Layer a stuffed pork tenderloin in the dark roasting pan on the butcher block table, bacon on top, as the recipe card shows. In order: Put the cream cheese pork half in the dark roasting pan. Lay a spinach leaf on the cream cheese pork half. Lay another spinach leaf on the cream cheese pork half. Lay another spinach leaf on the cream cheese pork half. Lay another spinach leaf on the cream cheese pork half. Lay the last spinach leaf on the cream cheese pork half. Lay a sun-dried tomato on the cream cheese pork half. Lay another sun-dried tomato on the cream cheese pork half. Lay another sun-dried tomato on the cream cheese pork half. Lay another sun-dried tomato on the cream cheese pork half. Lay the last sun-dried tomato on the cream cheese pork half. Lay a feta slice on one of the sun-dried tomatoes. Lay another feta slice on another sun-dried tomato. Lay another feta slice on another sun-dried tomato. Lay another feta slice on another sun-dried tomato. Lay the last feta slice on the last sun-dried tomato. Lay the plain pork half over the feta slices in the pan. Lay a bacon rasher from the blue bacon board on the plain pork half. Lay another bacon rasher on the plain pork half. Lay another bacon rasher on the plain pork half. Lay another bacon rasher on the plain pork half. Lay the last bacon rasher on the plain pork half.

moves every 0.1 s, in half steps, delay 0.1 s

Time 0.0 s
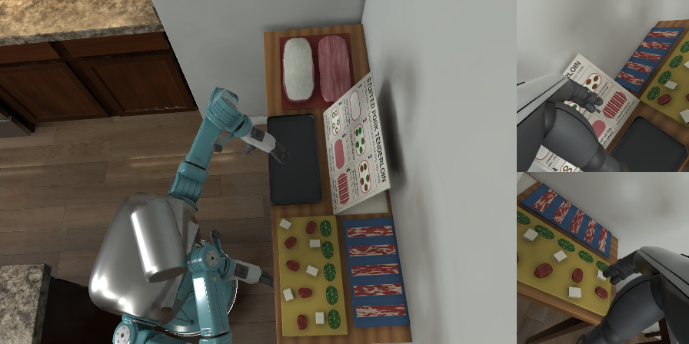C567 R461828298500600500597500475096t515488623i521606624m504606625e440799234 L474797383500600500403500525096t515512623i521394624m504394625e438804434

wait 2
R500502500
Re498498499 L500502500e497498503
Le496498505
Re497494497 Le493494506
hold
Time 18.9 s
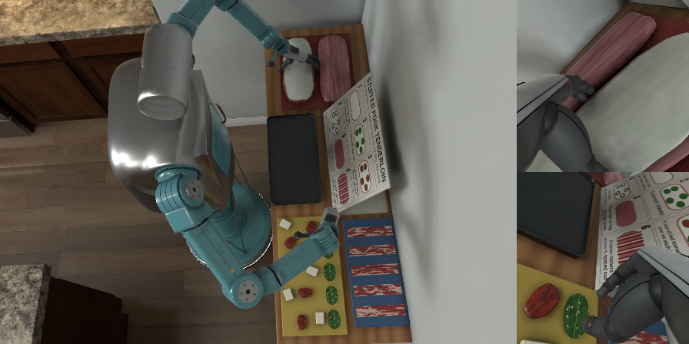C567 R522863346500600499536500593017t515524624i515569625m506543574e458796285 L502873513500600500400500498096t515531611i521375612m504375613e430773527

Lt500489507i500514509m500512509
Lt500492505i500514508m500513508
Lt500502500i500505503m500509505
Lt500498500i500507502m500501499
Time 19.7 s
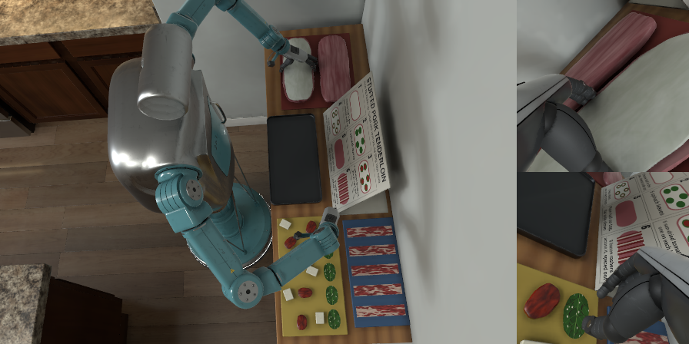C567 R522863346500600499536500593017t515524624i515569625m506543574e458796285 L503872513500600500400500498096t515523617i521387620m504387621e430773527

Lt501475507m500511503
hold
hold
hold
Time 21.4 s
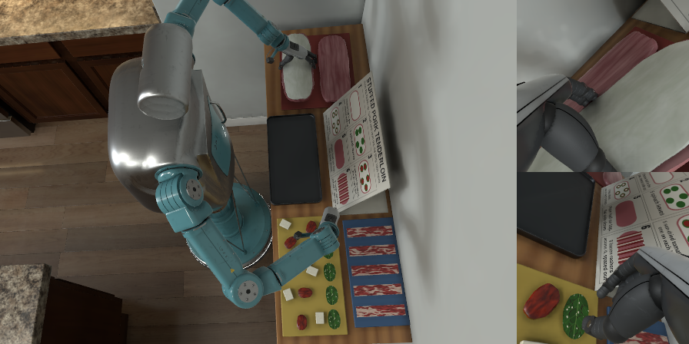C567 R522863346500600499536501593017t515524624i515569625m506543574e458796285 L502863507500600500400500498096t515523618i521388621m504389623e427767529

L495486418e514510494
L493488408e518514492
L493490404e528516488
L496490402498502500500e536520483
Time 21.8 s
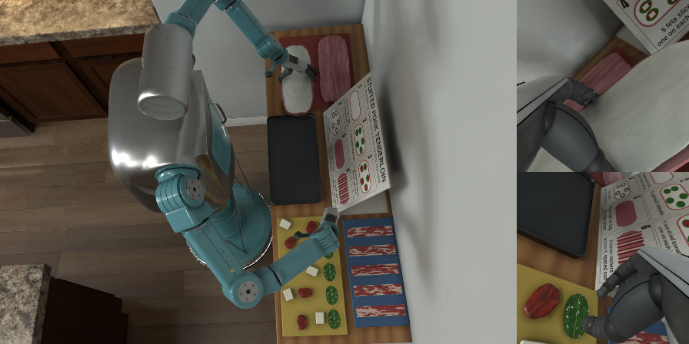C567 R522863346500600499536501593017t515524624i515569625m506543574e458796285 L501861491500600500400500498096t515523618i521388621m504389623e430769528

L494494400e540524479
L492496400498500500500e542530475
L492496400e548532469
L492496400e553532463
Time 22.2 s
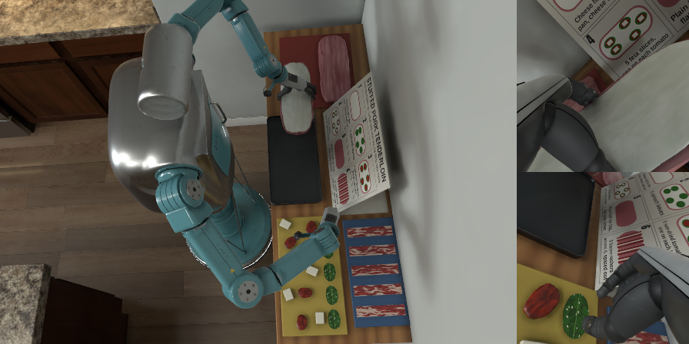C567 R522863346500600499536501593017t515524624i515569625m506543574e458796285 L499861468500600499400500498096t515523618i521388621m504389623e441776522

L492498402e553536457
L494500402e553538451
L494500402t499474507i499520505m500509501e551538445
L491498402498502500500e549536439
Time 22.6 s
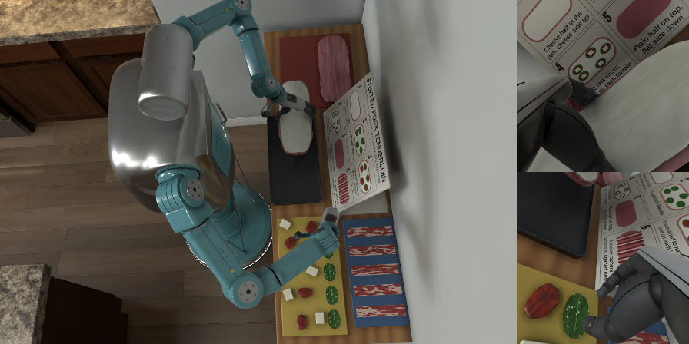C567 R522862346500600499536501593017t515524624i515569625m506543574e458796285 L498861447500600499400500498096t515523618i521388621m504389623e452785511

L492498402e547536433
L494498402498500500500e545536427
L493500406e539534425
L493506414e531532426
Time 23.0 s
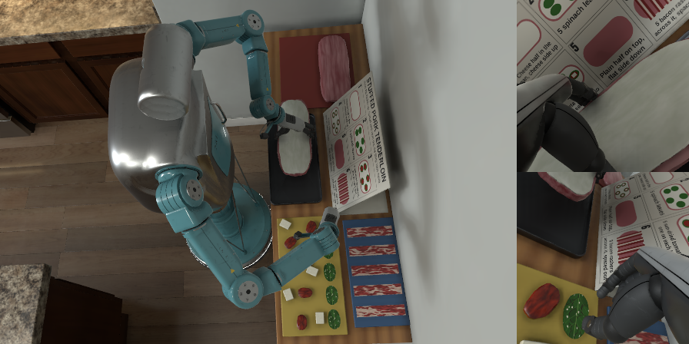C567 R522863346500600499536501593017t515524624i515569625m506543574e458796285 L496862426500600498400500498096t515523618i521388621m504389623e461792496

L495522434e517530438
L497534454e507528452
L498536476t501474507e498522470
L500530490e496516484
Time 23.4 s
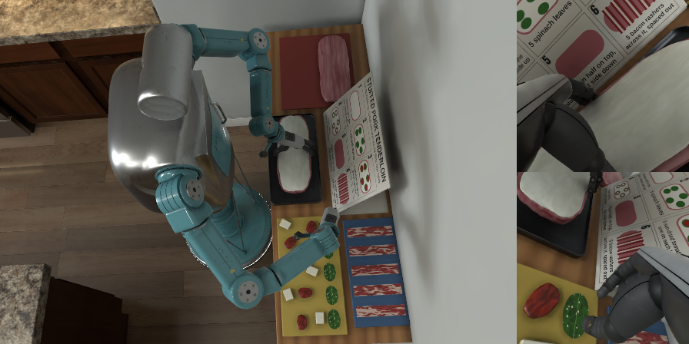C567 R522863346500600499536501593017t515524624i515569625m506543574e458796285 L496869415500600498400500498096t515523618i521388621m504389623e463798486

L500522498e496510494
L498514500e498506496
Le498502498
L500500500
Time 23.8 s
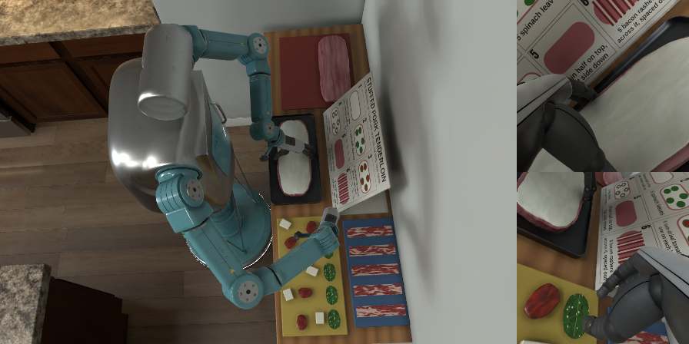C567 R522862346500600499536500593017t515524624i515569625m506543574e458796285 L496873415500600498400500498096t515523618i521388621m504389623e462800485

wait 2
L500504500t501485505i500510503m500504500
Lt499500500i500501500m500500501
L500502500t500501500i500499500m500499500
Lt500502499i500499500m500499499
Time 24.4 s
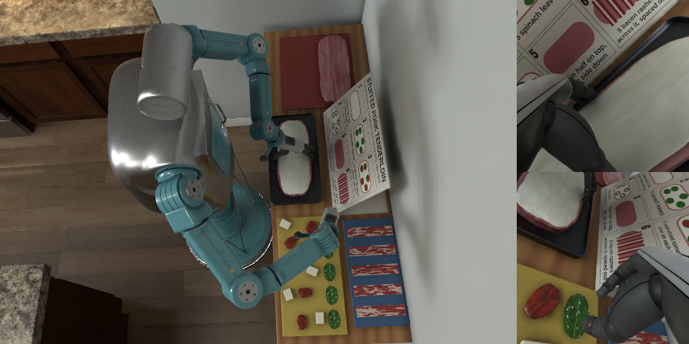C567 R522863346500600499536500593017t515524624i515569625m506543574e458796285 L496873415500600497400500498096t515524617i521386620m504387623e462800485

Lt500502499i500499499m500498498
Lt500502498i500498498m500497498
Lt500506495i500491493m500491493
Lt500508491i500490492m500490492
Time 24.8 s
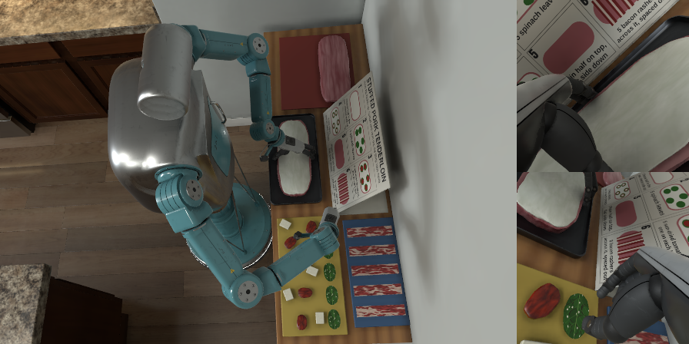C567 R522863346500600499536500593017t515524624i515569625m506543574e458796285 L496873415500600498400500498096t515528614i521382617m504383619e462800485

Lt499504496i500493495
hold
Lt500498502
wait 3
L500490500
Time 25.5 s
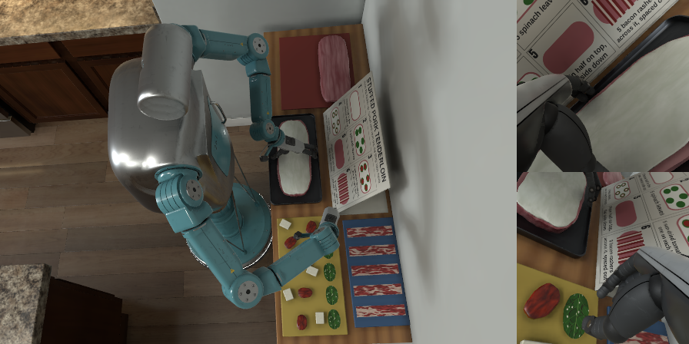C567 R522863346500600499536500593017t515524624i515569625m506543574e458796285 L496873415500600498400500498096t515532611i521375612m504375613e462800485

L500470500
L502448504e514476514
L504430510e516466520
L510428530e507458538
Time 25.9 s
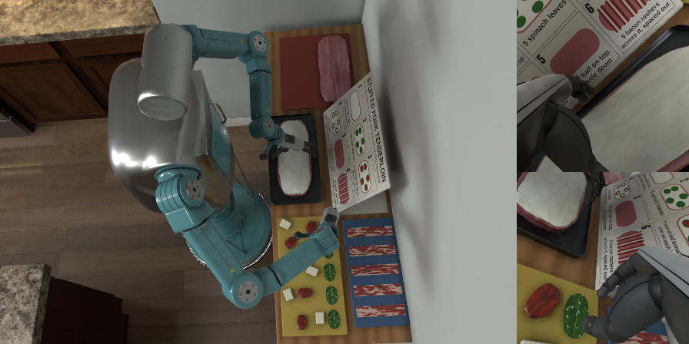C567 R522863346500600499536500593017t515524624i515569625m506543574e458796285 L496865415500600497400500498096t515532611i521375612m504375613e464796488

L519442564e493452562
L527464590e479452578
L530484602e467454580
L532494607502500500500e459458573
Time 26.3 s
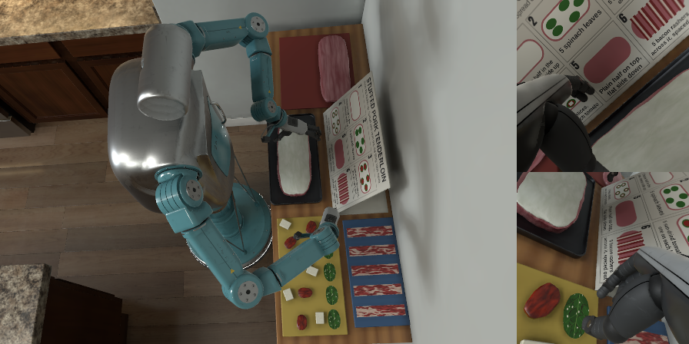C567 R522863346500600500536500593017t515524624i515569625m506543574e458796285 L499855427500600498400500498096t515532611i521375612m504375613e462788498

L530498608e453460567
L530498606e453462559
L532498607e455462551
L534500607e459466541
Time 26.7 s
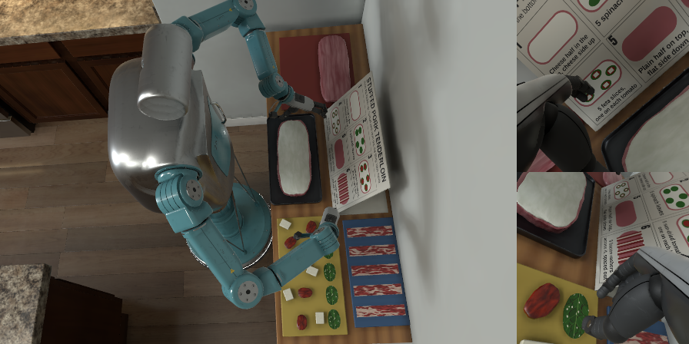C567 R522863346500600500536500593017t515524624i515569625m506543574e458796285 L507854453500600498400500498096t515532611i521375612m504375613e451778516

L536500605
L540502603502500500500
L544504601
L548508599
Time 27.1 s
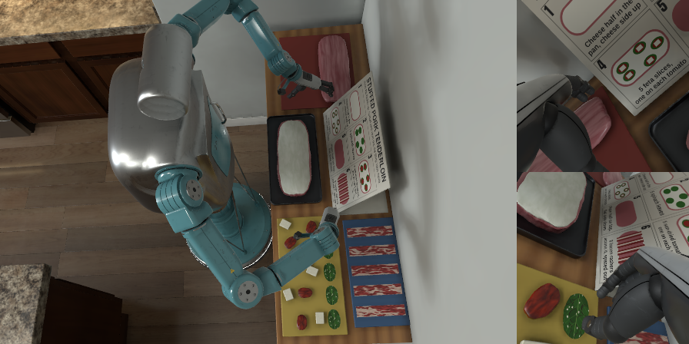C567 R522863346500600500536500593017t515524624i515569625m506543574e458796285 L514854472500600499400500499096t515532611i521375612m504375613e445773521

L553508597e508484500
L557512595e520484492
L561514593
L559514587502500500500
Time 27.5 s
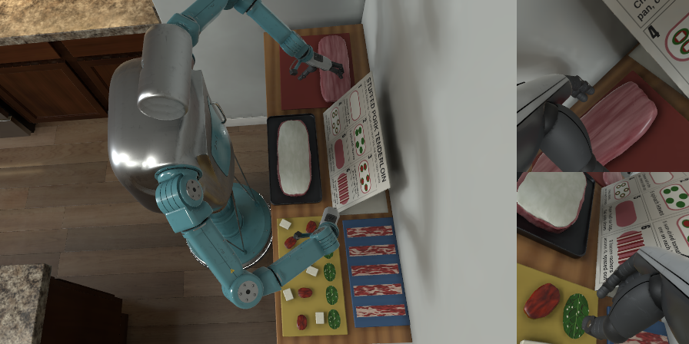C567 R522862346500600499536500593017t515524624i515569625m506543574e458796285 L527857495500600499400500499096t515532611i521375612m504375613e448769520

L553512579
L545508567
L537506553
L524502532
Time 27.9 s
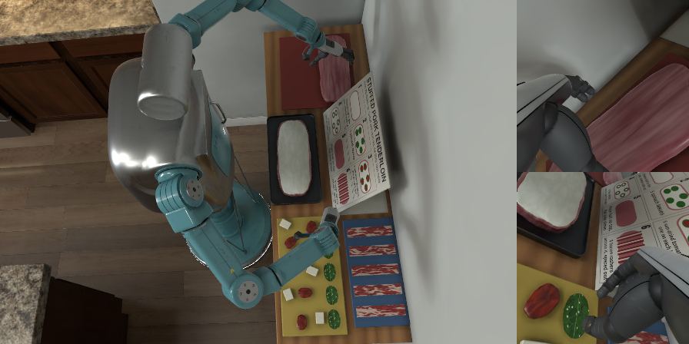C567 R522863346500600499536501593017t515524624i515569625m506543574e458796285 L537859511500600500400500499096t515532611i521375612m504375613e455769515

L510502514
hold
hold
hold
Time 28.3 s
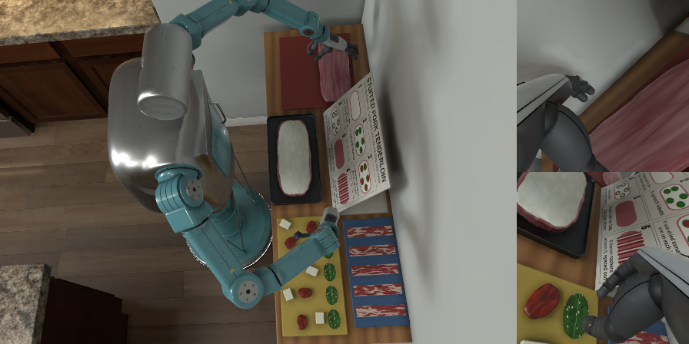C567 R522863346500600499536500593017t515524624i515569625m506543574e458796285 L539859514500600500400500499096t515532611i521375612m504375613e456771514

R498514500502508500500
R496530500502516500500
R496538502500516500500
R498536502500512500500
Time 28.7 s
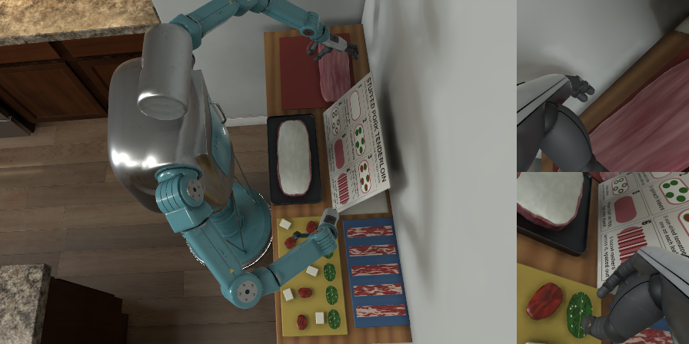C567 R522866346500600500542500591017t515524624i515569625m506543574e457797285 L539859514500600500400500499096t515532611i521375612m504375613e456771514

R500528500500508500500
R500520500
R500510500
hold
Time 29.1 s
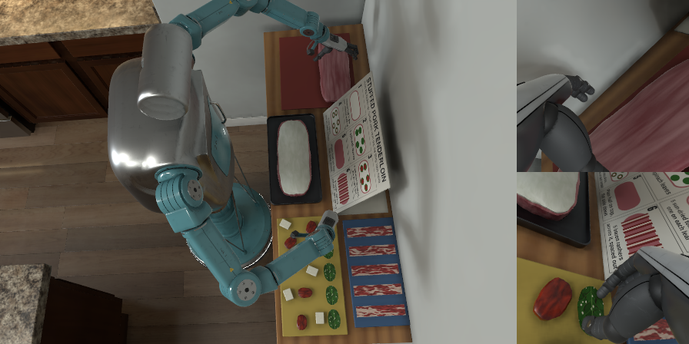C567 R521871346500600500547500588017t515524624i515569625m506543574e456800287 L539859514500600500400500499096t515532611i521375612m504375613e456771514

Rt501500500
hold
Rt501502500i500499500
Rt500504500i500496500
hold
Ri500496500
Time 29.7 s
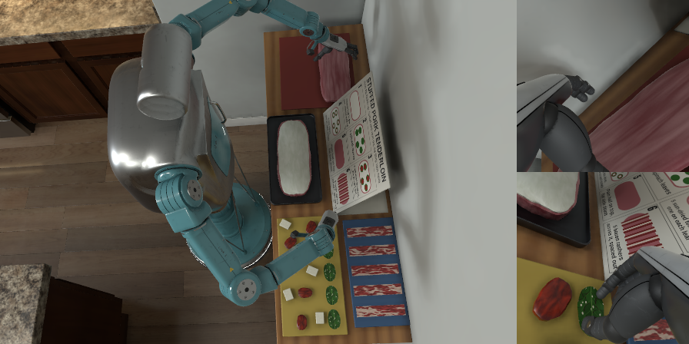C567 R521871346500600500547500588016t515525624i515567625m506543574e456800287 L539859514500600500400500499096t515532611i521375612m504375613e456771514

Rt500504500i500496500
Rt500504500i500496500
Rt500505500i500495500
Ri500495500
Rt501506500i501495500
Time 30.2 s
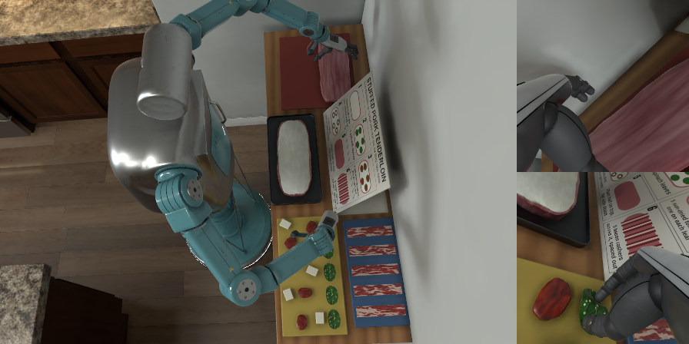C567 R521871346500600500547500588011t515527625i515562626m506543574e456799287 L539859514500600500400500499096t515532611i521375612m504375613e456771514

Rt501506500i501494500
Rt501506500i501494500
R498508500t500501500i500494500
R498506500i500494499
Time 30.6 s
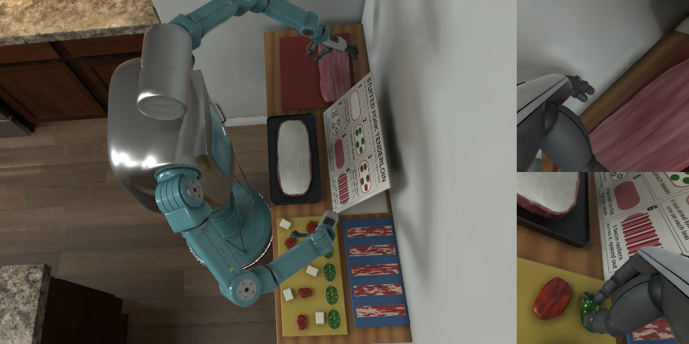C567 R521871346500600500547500588005t515530625i516556626m506543574e456799287 L539859514500600500400500499096t515532611i521375612m504375613e456771514

R498500500i501494499
R498492500i501494498
R500480500 L500500500
R500468500t501506499i500499500
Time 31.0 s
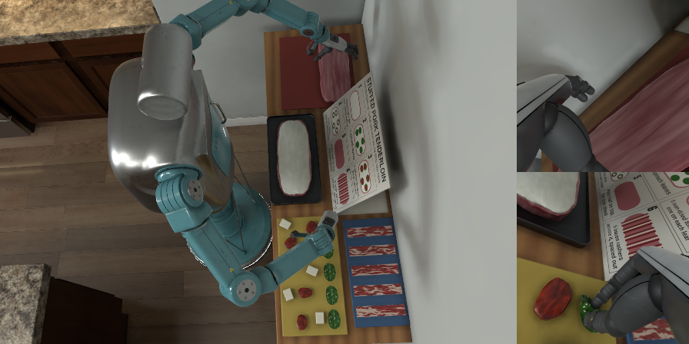C567 R521870346500600500547500588001t515530625i517548624m506543574e456799286 L539859514500600500400500499096t515532611i521375612m504375613e456771514

R500464500t501510497i500497499m500500498
R500466500t501513496i501493497m500500497
R500478500t501511497i502491497m500500497
Rm500500497
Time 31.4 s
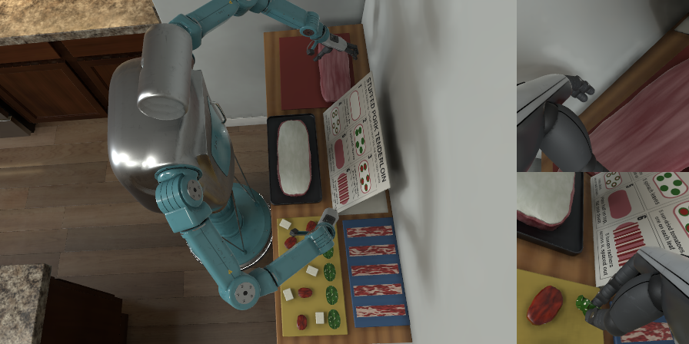C567 R521864346500600500547500588000t515534624i517548625m506543572e456796284 L539859514500600500400500499096t515532611i521375612m504375613e456771514

Rm500500497
Rt501511497i501490496m500500497
Rt501512497m500500497
Ri501490496m500500497
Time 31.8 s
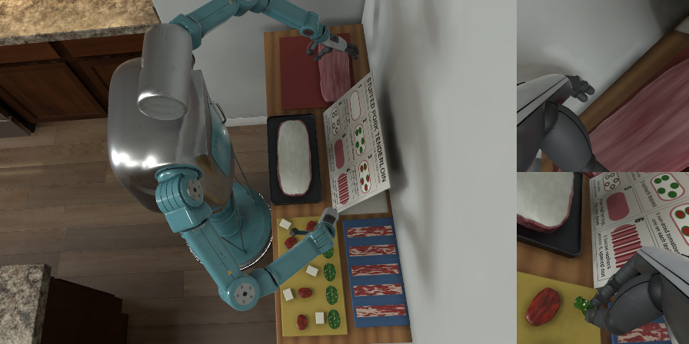C567 R521863346500600500547500588000t515534624i518548625m506543569e456796284 L539859514500600500400500499096t515532611i521375612m504375613e456771514

Rm500500497
R500500504t501513496i501489495m500500497
R492496522500506500500
R483490546500512500500m500501498
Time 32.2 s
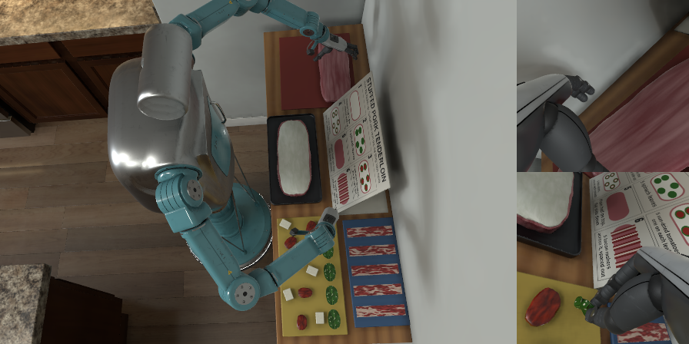C567 R521863347500600500548500588000t515535624i517549625m506544564e456796284 L539859514500600500400500499096t515532611i521375612m504375613e456771514

R473484570500516500500
R467482588500520500500m500501499
R464482599500524500500
R466482605500526500500
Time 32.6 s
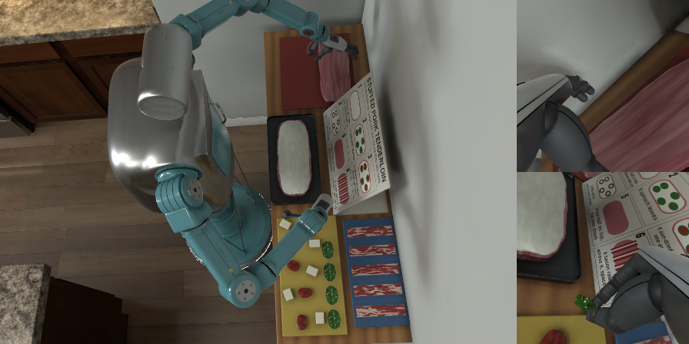C567 R515859362500600500559500581000t515536624i517549625m506545563e456803290 L539859514500600500400500499096t515532611i521375612m504375613e456771514

R468486608500528500500
R470490610500528498500
R474494612500528498500
R476496614500526500500
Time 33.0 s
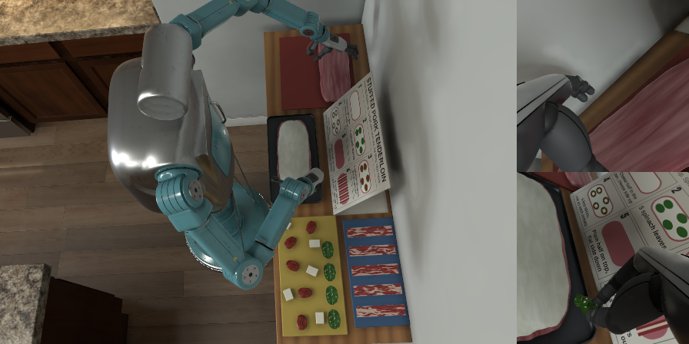C567 R509857385500600500574500568000t515536624i517549625m506545563e456815308 L539859514500600500400500499096t515532611i521375612m504375613e456771514

R478498614500526500500
R480500614500526500500
R480502614500526500500
R480502614500526498500e494508622
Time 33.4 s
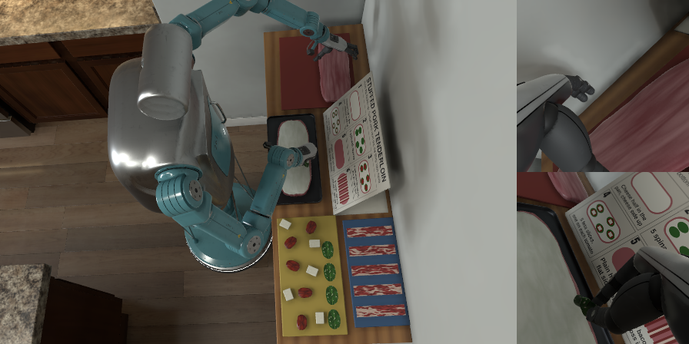C567 R505857407500600500584500554000t514536624i517549625m506545563e456821327 L539859514500600500400500499096t515532611i521375612m504375613e456771514

R478500614500526498500t502512497e496496618
R478502610500526498500e510480610
R481516594500522500500e521470588
R487532572500514500500e523470564
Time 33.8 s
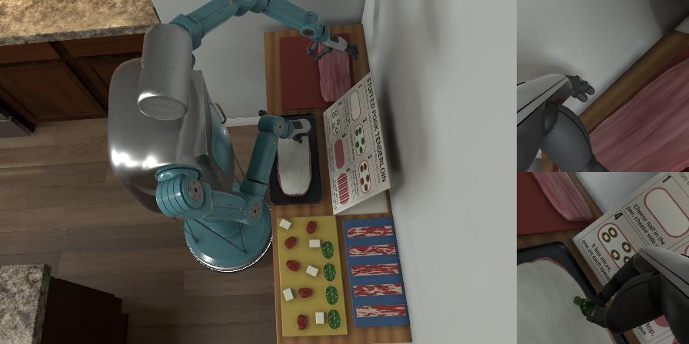C567 R500857434500600500594500535000t514536624i517550625m506545563e457819357 L539859514500600500400500499096t515532611i521375612m504375613e456771514

R493540542500508500500e519478536
R498538518e516486512
R500524504e508494500
Re502498496
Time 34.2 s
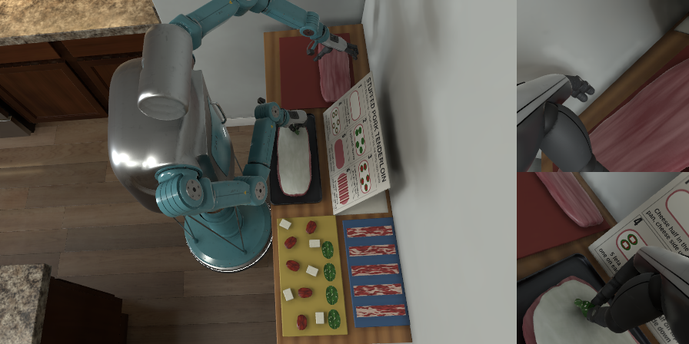C567 R498865441500600499596500529000t514536624i517550625m506545563e460815362 L539859514500600500400500499096t515532611i521375612m504375613e456771514

hold
hold
hold
Rt502506498i501495498m500500502
Rt501496500i499509501m500499506e510496496
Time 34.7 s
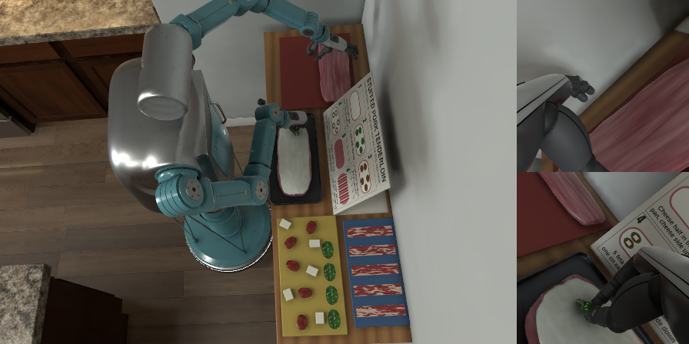C567 R499865441500600500596500530000t514536624i517550625m506545563e460815362 L539859514500600500400500499096t515532611i521375612m504375613e456771514

Rt501489500i498519501m500497509
Rt501487500i498520500m500499509
R500500500t500491500i499512499
Ri500504500
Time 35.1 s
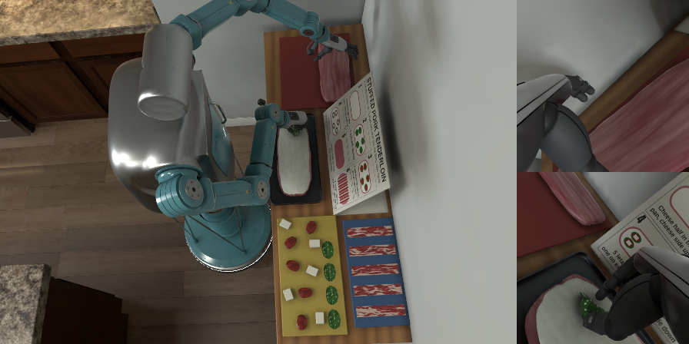C567 R499865441500600500596500530016t515525624i515569625m506543573e461815361 L539859514500600500400500499096t515532611i521375612m504375613e456771514

hold
hold
hold
R498496500t500501500e512492496
R500478498e526484492
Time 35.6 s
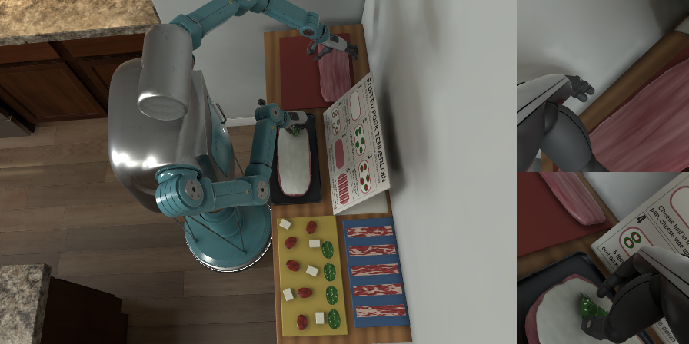C567 R498865441500600500595500530018t515524624i515570626m506543574e462814361 L539859514500600500400500499096t515532611i521375612m504375613e456771514

R502462490500502500500e534480485
R505460464500510500500e538482469
R509470434500520500500e543482449
R513484410500530500500e535490435
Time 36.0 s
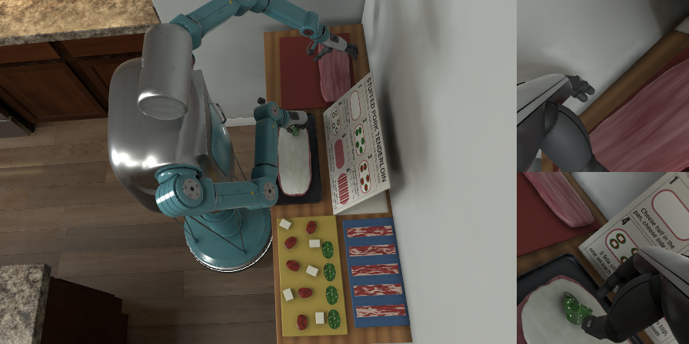C567 R499858434501600500597499523017t515525624i515570626m506543574e470810354 L539859514500600500400500499096t515532611i521375612m504375613e456771514

R518496396500536502500e517504430
R518502390500538502500e501512428
R516502390498538500500e493512428
R516500390498538500500e489510430
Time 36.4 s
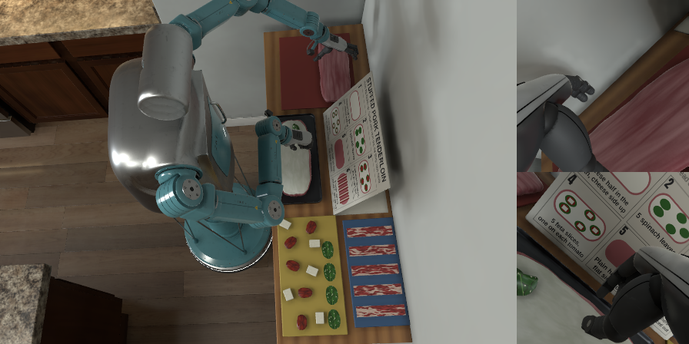C567 R503857412501600501600499496017t515525624i515570626m506543574e472812339 L539859514500600500400500499096t515532611i521375612m504375613e456771514

R516500390498538500500e487508432
R518500390498538500500e485504432
R518502390500538500500e483500432
R518502392500538500500e483498434
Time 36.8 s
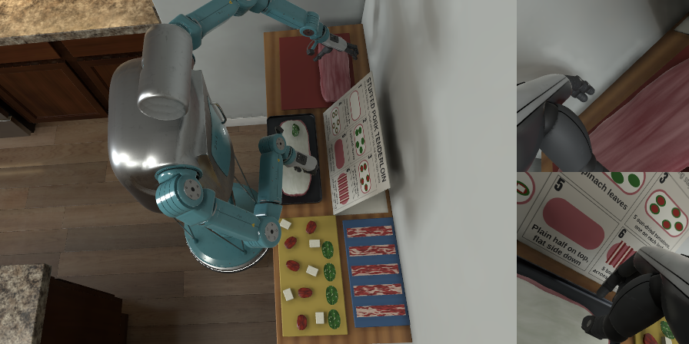C567 R506857388501600501595499469017t515525624i515570626m506543574e469813324 L539859514500600500400500499096t515532611i521375612m504375613e456771514

R516502392498538502500e483496438
R518502392498538500500e481492440
R522504392498538500500e479488440
R526506392500538500500e481486444
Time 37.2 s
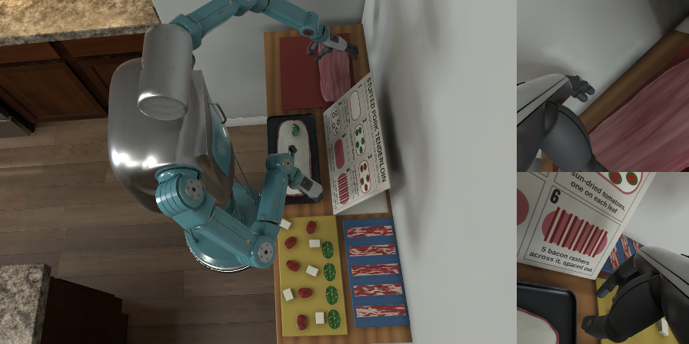C567 R510857365500600500583500444017t515525624i515570626m506543574e464811310 L539859514500600500400500499096t515532611i521375612m504375613e456771514

R528510394500538500500e483486450
R532514396500538500500e485486456
R534516399498536500500e487486464
R531516404498534500500e490486470
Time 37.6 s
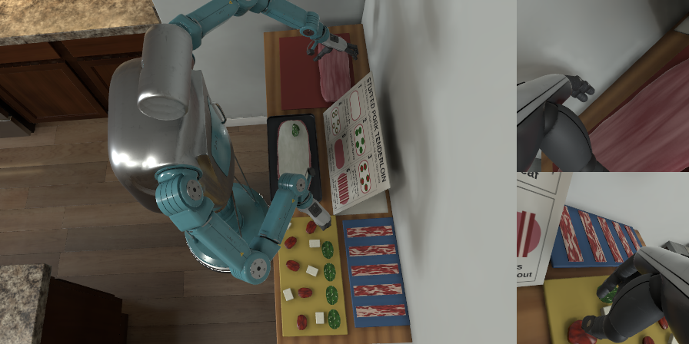C567 R517860343500600500564500423017t515525624i515570626m506543574e461808300 L539859514500600500400500499096t515532611i521375612m504375613e456771514

R529516414500530500500
R525514432500526500500
R519510450500520500500
R510504472
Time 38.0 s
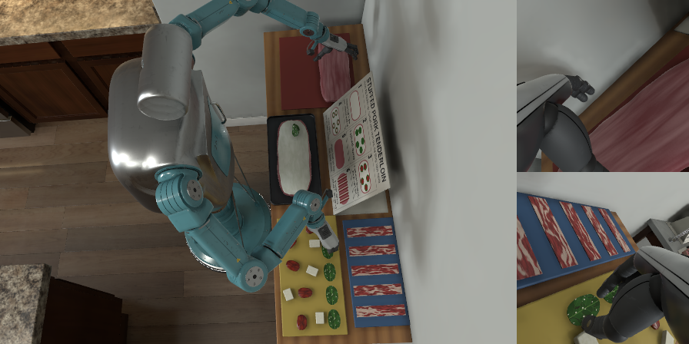C567 R522863328500600500548501412017t515525624i515570626m506543574e460806297 L539859514500600500400500499096t515532611i521375612m504375613e456771514

R504500490
hold
hold
R500514500498506500500
R498528500498510500500
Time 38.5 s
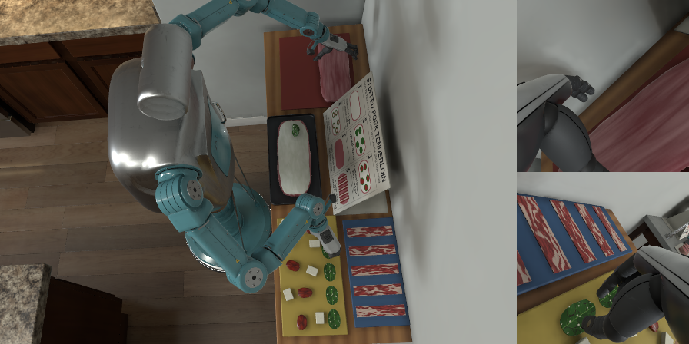C567 R522863327500600500547500412017t515525624i515570626m506543574e460806297 L539859514500600500400500499096t515532611i521375612m504375613e456771514

R498534500500508500500
R498532500500506500500
R498526500
R500520500
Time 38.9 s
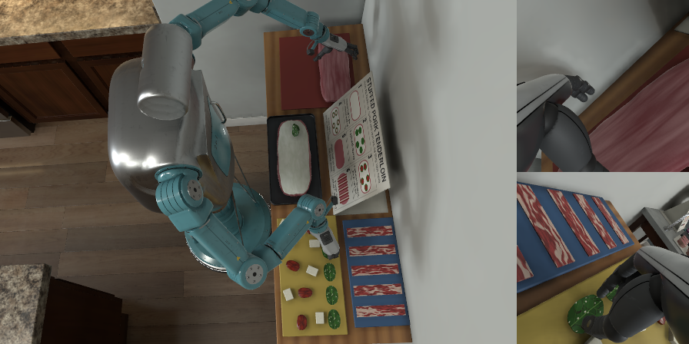C567 R522870326500600500541500409017t515525624i515570626m506543574e459809300 L539859514500600500400500499096t515532611i521375612m504375613e456771514

R500510500
hold
Rt501500500
Ri500499499
Rt501502500i500495499
